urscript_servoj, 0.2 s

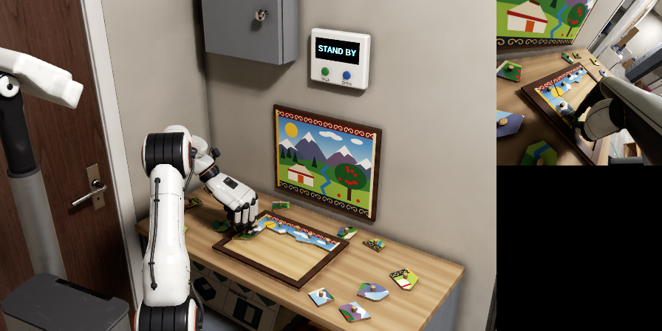R joints -28 34 85 -66 99 97, 625 140 41, 0 -5 -100, 5 -100 5, 1, tips 22 51 177, 23 84 179, 9 63 91, -14 60 82, -31 58 74. Torso joints 435. Base. Camera -583 -567 952, 78 44 -45, 47 -88 -5
servoj([-0.4882, 0.5847, 1.4871, -1.1582, 1.7345, 1.6848])
rq_move(253)
set_thumb([0.022, 0.051, 0.177])
set_index([0.023, 0.084, 0.179])
set_middle([0.009, 0.063, 0.091])
set_ring([-0.014, 0.060, 0.082])
set_little([-0.031, 0.058, 0.074])
set_torso([0.435])
set_base([0.000, 0.000, 0.0000])

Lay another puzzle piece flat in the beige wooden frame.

servoj([-0.4887, 0.5760, 1.4876, -1.1616, 1.7437, 1.6764])
rq_move(232)
set_thumb([0.021, 0.042, 0.177])
set_index([0.021, 0.091, 0.178])
set_middle([0.009, 0.063, 0.094])
set_ring([-0.014, 0.059, 0.084])
set_little([-0.031, 0.058, 0.078])
